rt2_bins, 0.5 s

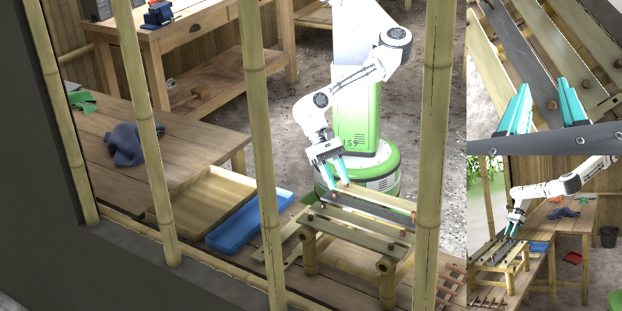R 921 130 235, 42 46 -78, 74 -67 0, 36. Camera 2348 442 1190, -79 -35 -50, -34 93 -11

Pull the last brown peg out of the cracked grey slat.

0 125 120 126 127 129 129 158
